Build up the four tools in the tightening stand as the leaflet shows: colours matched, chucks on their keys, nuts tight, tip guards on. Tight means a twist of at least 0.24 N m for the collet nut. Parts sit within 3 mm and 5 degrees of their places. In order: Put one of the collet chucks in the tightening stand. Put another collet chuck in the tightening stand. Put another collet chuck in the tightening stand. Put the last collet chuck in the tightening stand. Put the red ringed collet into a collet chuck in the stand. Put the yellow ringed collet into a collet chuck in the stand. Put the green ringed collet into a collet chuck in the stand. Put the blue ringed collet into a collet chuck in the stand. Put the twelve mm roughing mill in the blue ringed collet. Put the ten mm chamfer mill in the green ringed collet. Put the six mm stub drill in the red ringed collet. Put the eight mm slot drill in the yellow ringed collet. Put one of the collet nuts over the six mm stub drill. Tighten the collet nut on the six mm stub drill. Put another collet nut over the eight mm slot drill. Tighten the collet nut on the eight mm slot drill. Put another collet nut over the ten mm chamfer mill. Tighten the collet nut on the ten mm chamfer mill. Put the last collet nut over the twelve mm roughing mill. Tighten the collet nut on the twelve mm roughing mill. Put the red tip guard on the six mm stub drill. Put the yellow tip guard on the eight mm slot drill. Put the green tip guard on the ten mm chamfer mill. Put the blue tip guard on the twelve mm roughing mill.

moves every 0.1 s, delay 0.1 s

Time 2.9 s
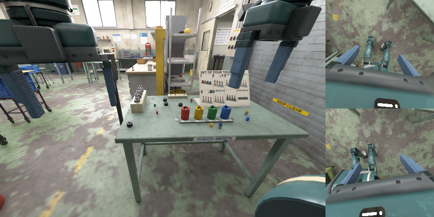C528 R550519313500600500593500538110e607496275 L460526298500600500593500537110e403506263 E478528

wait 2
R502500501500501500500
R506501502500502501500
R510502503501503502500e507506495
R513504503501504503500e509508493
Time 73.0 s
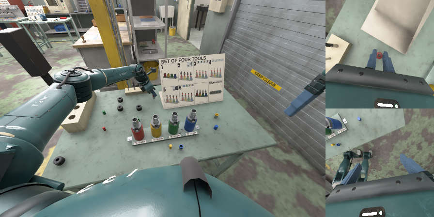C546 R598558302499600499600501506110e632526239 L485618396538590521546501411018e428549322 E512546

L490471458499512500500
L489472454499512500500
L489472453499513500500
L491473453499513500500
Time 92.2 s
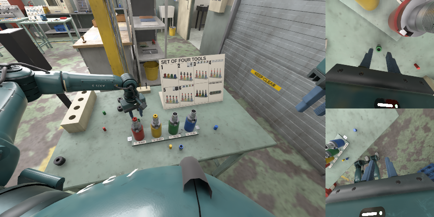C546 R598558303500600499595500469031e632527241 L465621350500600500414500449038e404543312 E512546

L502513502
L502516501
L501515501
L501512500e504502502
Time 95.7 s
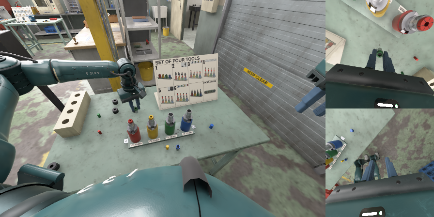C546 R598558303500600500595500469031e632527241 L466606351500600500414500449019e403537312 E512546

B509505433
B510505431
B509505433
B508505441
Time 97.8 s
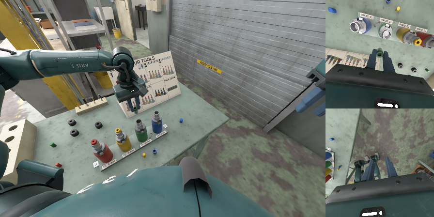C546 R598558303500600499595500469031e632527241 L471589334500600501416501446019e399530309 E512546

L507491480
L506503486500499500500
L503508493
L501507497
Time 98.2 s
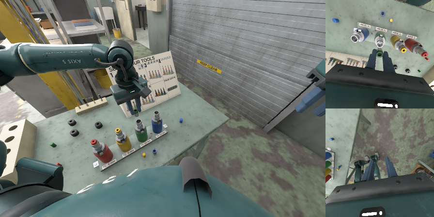C546 R598558303500600499595500469031e632527241 L474586326500600501416501445019e400529309 E512546

hold
hold
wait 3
L501501501
L501503501
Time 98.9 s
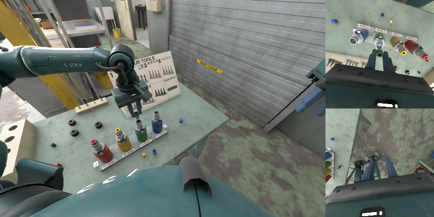C546 R598558303500600500595500469031e632527241 L474587326500600500417501445019e400530309 E512546

L501505500499500501500
L501505500
L501505500
L500505500
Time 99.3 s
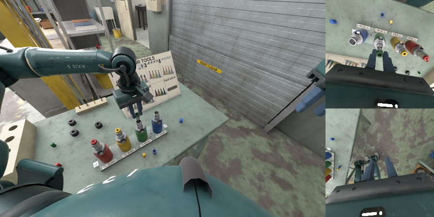C546 R598558303500600499595500469031e632527241 L474590326500600500417499445019e401531310 E512546

L500506500e500499500
L500506500
L500505500
L500505500
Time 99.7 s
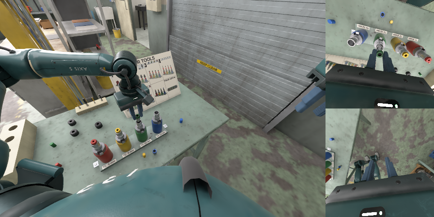C546 R598558303500600499595500469031e632527241 L474592326500600500417499445019e401531310 E512546

L500506500
L500506500
L500506500
L500506500
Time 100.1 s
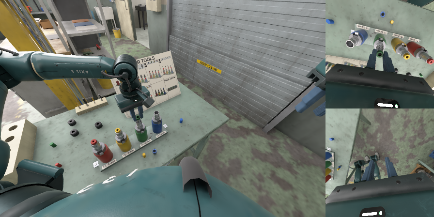C546 R598558303500600500595500469031e632527241 L474595326500600500417499445019e401532310 E512546

L500505500
L501505500
L501506500
L500506500
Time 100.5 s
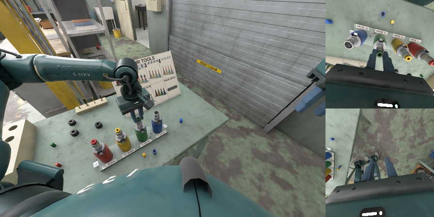C546 R598558303500600500595500469031e632527241 L475597326500600500417499445019e402533310 E512546

L500505500
L500503500
hold
hold
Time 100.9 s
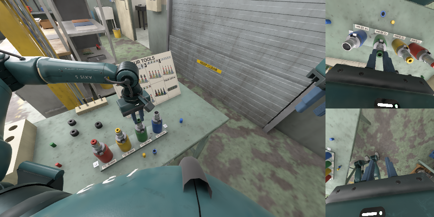C546 R598558303500600500595500469031e632527241 L475599326500600500417499445019e402534311 E512546

L500501500
L500503500
L500504500
L500500500
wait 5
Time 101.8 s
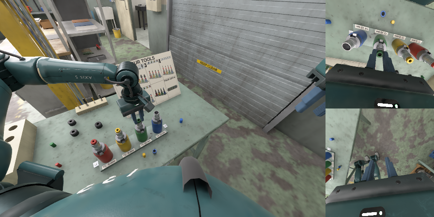C546 R598558303500600499595500469031e632527241 L475599326500600500417499445019e402534310 E512546

L500500500500500500515
L500500500500500500511
hold
hold
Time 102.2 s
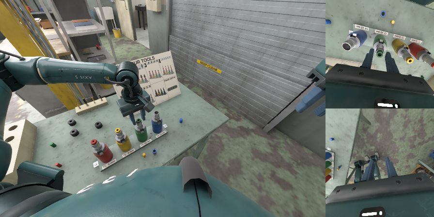C546 R598558303500600500595500469031e632527241 L475599326500600500417499445030e401534310 E512546

hold
hold
L500493500500501500508
L502485499500505500500
L508481491500516500500
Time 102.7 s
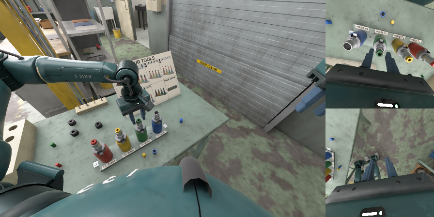C546 R598558303500600499595500469031e632527241 L475595326500600500415500447038e402533310 E512546

L516484481500528500500
L524494471500538500500
L528507466500543500500
L526522468500545499500e527507514
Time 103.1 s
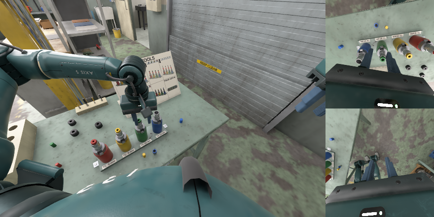C546 R598558303500600499595500469031e632527241 L484593314499600500400499496038e409532315 E512546

L521534474500545499500
L514542481500542500500
L508542489500539500500
L504537494500533499500
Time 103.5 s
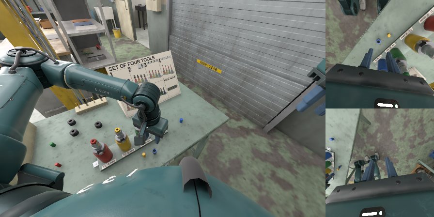C546 R598558303500600499595500469031e632527241 L491611305500600500421500561038e418539319 E512546

L502530497500527499500
L501523498500520500500e505509501
Re500498499 L501517499500515500500e505504501
L500512499500510500500
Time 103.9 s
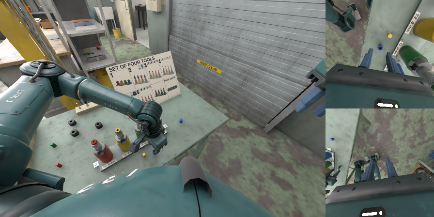C546 R598559303500600500595500469031e632527240 L491621305500600500440500580038e420544320 E512546

L500507500500506500500
L500502501500503500500
hold
hold
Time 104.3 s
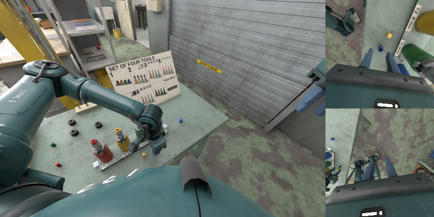C546 R598558303500600500595500469031e632527241 L491622305500600500445500583038e421544320 E512546

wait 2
L499506501
L498512502
L498514501
L500513501
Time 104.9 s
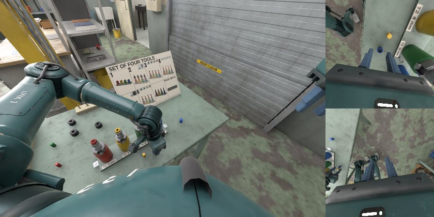C546 R598558303500600499595500469031e632527241 L490625305500600500444500583038e421547320 E512546

L500511501
L500508500
hold
L500501500
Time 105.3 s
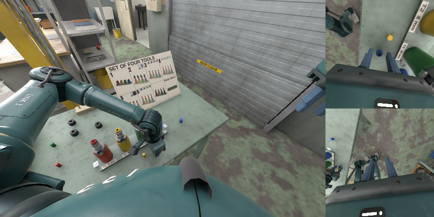C546 R598558303500600499595500469031e632527241 L490629305500600500444500583038e421549320 E512546

L500500500500500500472
hold
hold
hold
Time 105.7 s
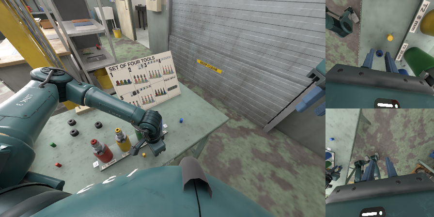C546 R598558303500600499595500469031e632527241 L490629305500600500444500583022e421549320 E512546

hold
hold
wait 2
L500492500
L500482500
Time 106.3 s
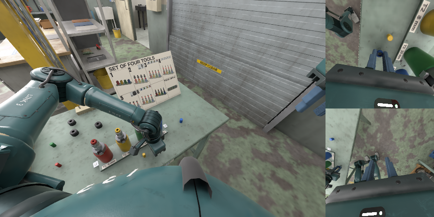C546 R598558303500600499595500469031e632527241 L490629305500600500444500583018e421548320 E512546

L501471502
L502463503
Re500499500 L502456504e496473500
L502452506e495470499
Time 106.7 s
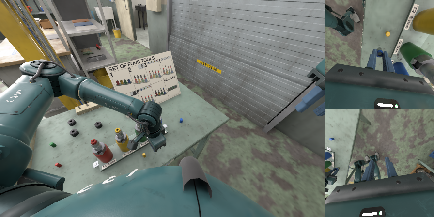C546 R598558303500600499595500469031e632527241 L491615306500600500444500583018e419540320 E512546

Re500501500 L502451513e494472497
L501453520e494475496
L501458528
L502463536
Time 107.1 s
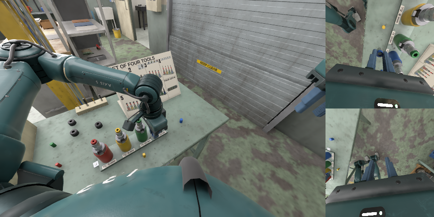C546 R598559303500600499595500469031e632527240 L491595313500600500444500583018e417529318 E512546

L502473541
L503479542
L503487537
L502495530
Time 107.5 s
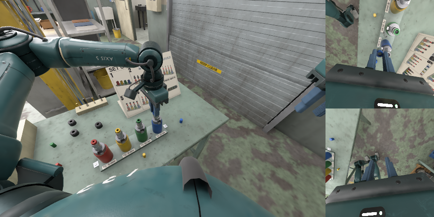C546 R598559303500600500595500469031e632527240 L492584330500600499444500583018e419526318 E512546

L501504521
L500510513
L499510506
L499507503
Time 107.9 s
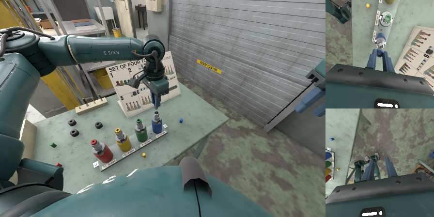C546 R598559303500600499595500469031e632527240 L493586338500600500445500583018e420528319 E512546

L500504501
hold
hold
hold
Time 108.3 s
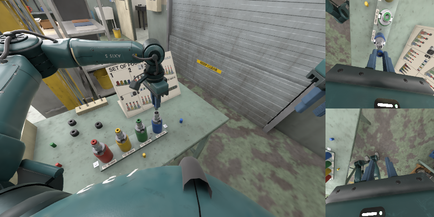C546 R598559303500600499595500469031e632527240 L493587338500600500444500583018e420529319 E512546

hold
L500501499
L500503499500501501500
L499505499
L500505500
L500505500
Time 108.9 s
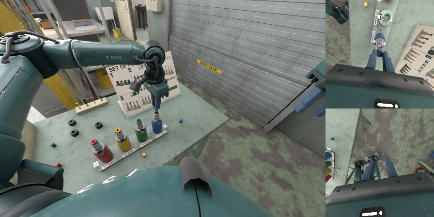C546 R598559303500600499595500469031e632527240 L492589338499600500445499584018e420529319 E512546

L500505500
L500506500
L500506500
L500505500
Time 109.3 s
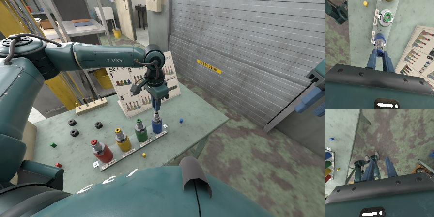C546 R598559303500600499595500469031e632527240 L492592338499600500445499584018e420531320 E512546

L500505500
L500506500
L500506500
L500505500
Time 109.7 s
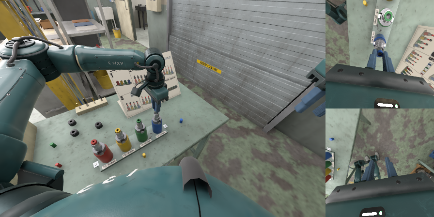C546 R598559303500600499595500469031e632527240 L492594338499600500445500584018e421532320 E512546

L500505500
L500506499
L500506499
L501506500
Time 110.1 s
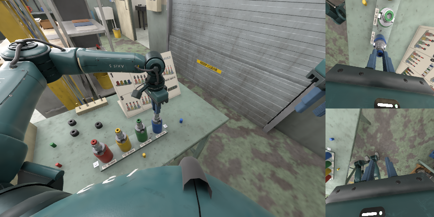C546 R598559303500600499595500469031e632527240 L492597338499600500445499584018e421533320 E512546

L501505500
L500505500
L500505500
hold
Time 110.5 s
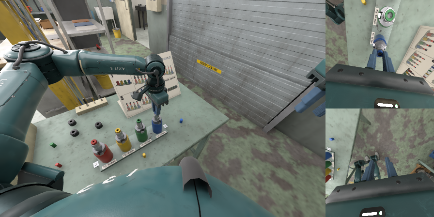C546 R598559303500600500595500469031e632527240 L493598338499600500445499584018e421534320 E512546

hold
L500501500500500500515
L500501500500500500513
hold
hold
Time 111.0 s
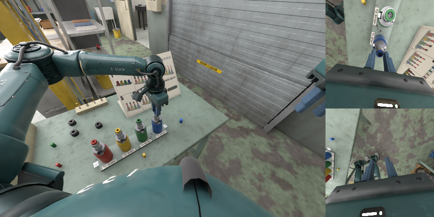C546 R598559303500600499595500469031e632527240 L492599338499600500445499584031e421534320 E512546

L500500500
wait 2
L500491501500501500497e500492499
L497483501499502500500
L485480505499506501500
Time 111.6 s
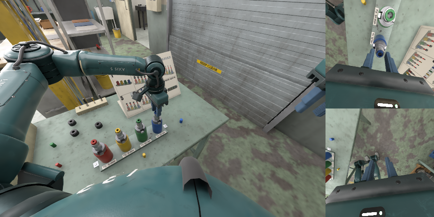C546 R598558303500600499595500469031e632527241 L492596338499600500446499584028e421531320 E512546

L471483510499511502500
L459492514499515503500
L452502516498517503500
L448507519498517504500
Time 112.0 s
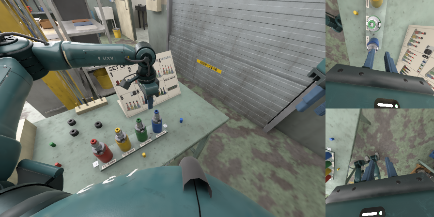C546 R598558303500600500595500469031e632527241 L479590342496600499461499592028e410530315 E512546

L448507520499517504500
L448507520499517504500e475501485
L447507520500517504500
L446507520500518504500
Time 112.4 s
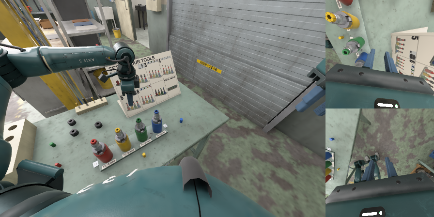C546 R598559303500600500595500469031e632527240 L456594351490600499486500599028e399533309 E512546

L447507521500518504500
L447506521500517504500
L448506520500517504500
L448506519501517504500
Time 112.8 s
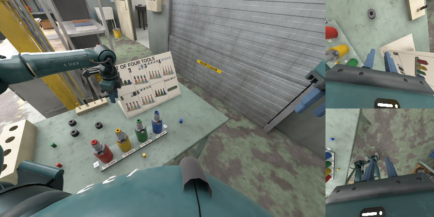C546 R598559303500600500595500469031e632527240 L433597360485599502511500599028e392535302 E512546

L450506520501517504500
L451506520501518504500
L450506520501518504500
L449506520502517503500e493500492
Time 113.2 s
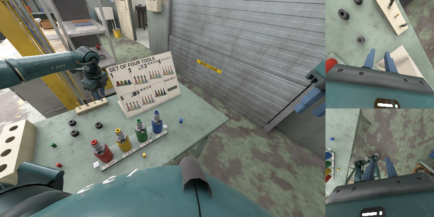C546 R598559303500600500595500469031e632527240 L411600368481598507537500593028e387537298 E512546

L449505521502517503500
L450504520502517503500
L453506519502516503500
L462509516502514503500
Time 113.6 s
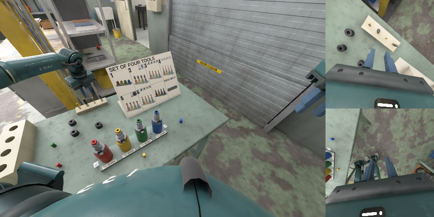C546 R598559303500600500595500469031e632527240 L387603378480597515560500580028e386538297 E512546

L472511513502511502500
L481513509502509502500
L487513506502506501500
L493511503501504501500
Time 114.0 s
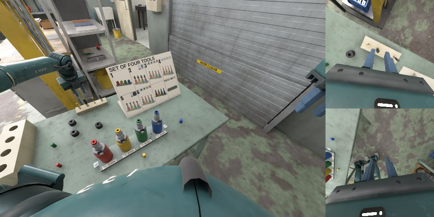C546 R598559303500600500595500469031e632527240 L378607382479596520570500571028e386540297 E512546

L498507501
L500503500500501500500
L500501500
hold
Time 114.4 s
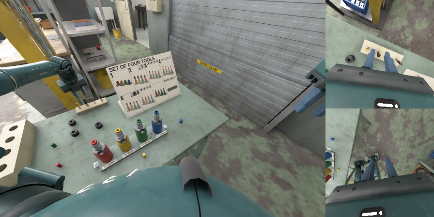C546 R598559303500600500595500469031e632527240 L377610382480596521572500569028e387541298 E512546

hold
hold
Re499504501 L503504498e497505497
L505508496501501500500
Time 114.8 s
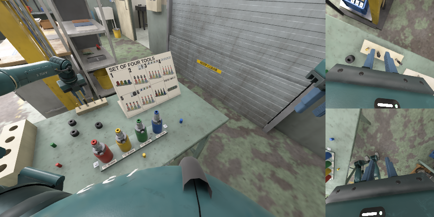C546 R598558303500600499595500469031e632527241 L377609382480596521572500569028e386541297 E512546

L504513496
L502514498500500501500
L501515499
L501512501500500500500
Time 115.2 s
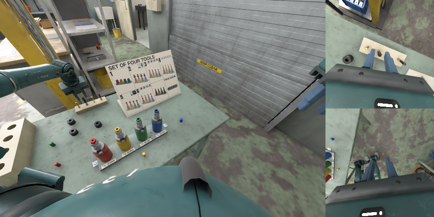C546 R598557303500600499595500469031e632526241 L378615381479595522572500569028e386542297 E512546

L500509500
L500505500
L500502501
hold
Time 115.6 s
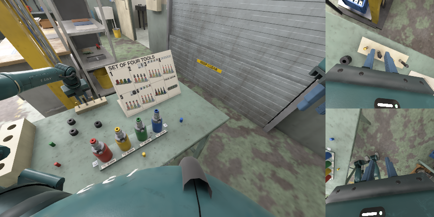C546 R598557303500600500595500469031e632526241 L378617381479595522573500569028e387543297 E512546

hold
L500500499500500500472
hold
hold
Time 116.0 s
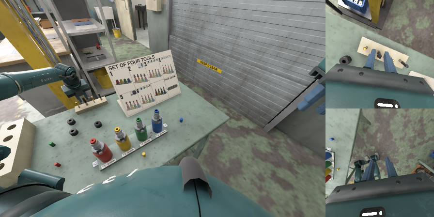C546 R598557303500600499595500469031e632526241 L378617381479595522573500569012e387543297 E512546

hold
hold
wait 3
L500492501
L501483501
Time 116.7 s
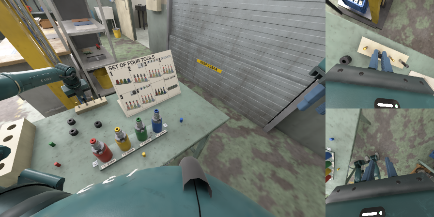C546 R598557303500600499595500469031e632526241 L378616381479595522572500569011e386542297 E512546

L503475499
L507471497
L519470493
L532473487
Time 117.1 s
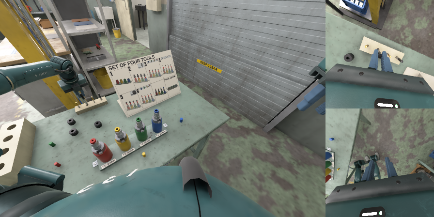C546 R598557303500600499595500469031e632526241 L381606380479595522572500569011e384538294 E512546

L543477484
L547481482
L548485482
L548487481e502492502
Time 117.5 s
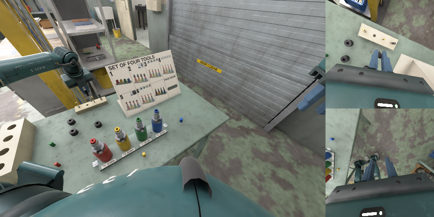C546 R598557303500600499595500469031e632526241 L399596373479595522573500569011e382536292 E512546

L550487481
L552487481
L552487482
L551485483
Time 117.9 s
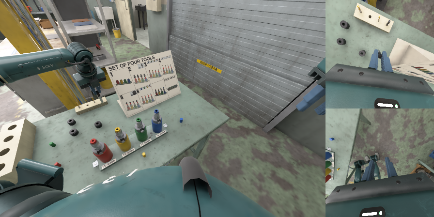C546 R598557303500600499595500469031e632526241 L423590364479595522573500569011e385534296 E512546

L550484482
L550484481e519489518
L550484481e522487519
L549484482
